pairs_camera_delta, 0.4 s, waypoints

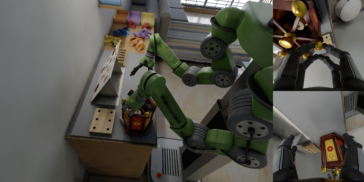R 37 -85 995, -30 86 41, 86 43 -29, 126, tips 18 -74 147, 18 74 146, -18 74 147, -18 -74 146. L -42 90 739, -41 47 78, -47 62 -62, 15, tips 18 16 146, 18 -15 146, -18 -5 146, -18 5 145. Base. Camera 1645, 8 -67 -74

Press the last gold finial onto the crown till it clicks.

R: position x=+0 y=+0 z=+0 thumb thumb_x=+0 thumb_y=-1 thumb_z=-1 index index_x=+0 index_y=+0 index_z=+0 middle middle_x=+0 middle_y=+1 middle_z=+0 ring ring_x=+0 ring_y=+0 ring_z=+0 | L: position x=+0 y=+2 z=+3 grip=-15 thumb thumb_x=+0 thumb_y=-16 thumb_z=-7 index index_x=+0 index_y=+23 index_z=-10 middle middle_x=+0 middle_y=+22 middle_z=-13 ring ring_x=+0 ring_y=-21 ring_z=-12 | base forward=+0 left=+0 turn_left=+0.0
